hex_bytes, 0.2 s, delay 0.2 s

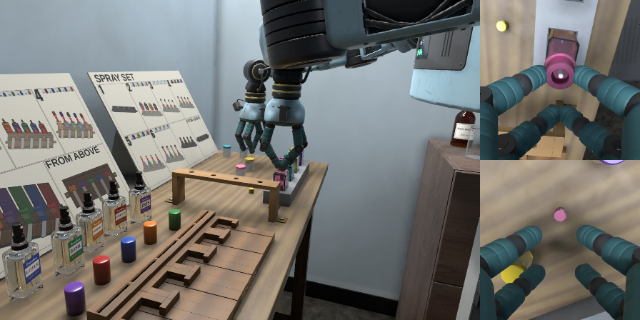R 48 244 1036, 0 100 0, 74 0 68, 25, tips 18 -21 131, 19 20 131, -19 21 131, -19 -21 131. L 98 202 740, 0 100 0, 98 0 -21, 16, tips 19 16 131, 19 -16 131, -19 -5 130, -19 5 130. Base. Camera 301, 1 27 96, 100 -4 0

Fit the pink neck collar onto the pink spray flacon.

800800800800800800C53800800800800800800800800800800800800804801838800800800FDE800800800800800800800800800800800800800800800
